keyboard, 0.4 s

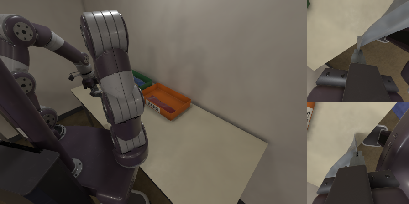R -183 490 532, 8 99 7, 6 6 -100, 3. L -349 489 704, 7 100 7, -4 7 -100, 2. Base. Camera 760, -2 62 78, 100 3 0

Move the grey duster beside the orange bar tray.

R> d24 f28 w22 i1 e5 z3 L> d24 f26 w22 x2
